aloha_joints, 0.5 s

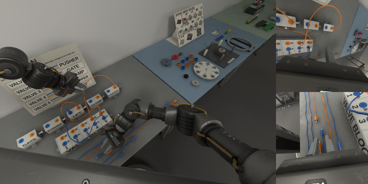R joints 49 -11 -94 68 -57 3 -157, 248 201 47, -52 48 -71, 68 73 0, 22. L joints 93 72 -108 127 -47 -17 1, 470 344 246, 42 -28 -86, 58 -65 49, 22. Torso joints 886. Base. Camera 123 10 752, 59 8 -81, 14 -99 0
[1.622, 1.249, -1.887, 2.217, -0.828, -0.305, 0.016, 0.20, 0.863, -0.189, -1.644, 1.193, -0.992, 0.048, -2.743, 0.20, 0.886, 0.000, 0.000, 0.000]

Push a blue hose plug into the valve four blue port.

[1.622, 1.245, -1.887, 2.215, -0.828, -0.306, 0.017, 0.20, 0.810, -0.257, -1.687, 1.106, -0.940, 0.031, -2.764, 0.20, 0.886, 0.000, 0.000, 0.000]
